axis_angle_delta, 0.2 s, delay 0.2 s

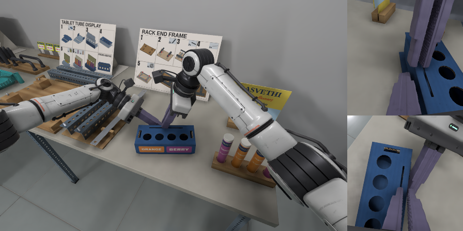R 541 136 73, 6 36 -93, 97 21 14, 10. L 558 152 25, -1 -82 -57, -96 -14 23, 0. Base. Camera 151 18 472, 73 16 -67, 22 -98 0

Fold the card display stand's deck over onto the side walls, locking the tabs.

right position: -0.2 0.0 -1.1; rotation: -0.63 0.73 -0.27 0.1; gripper: 1.0
left position: 0.0 0.0 0.0
base: 0.0 0.0 0.0
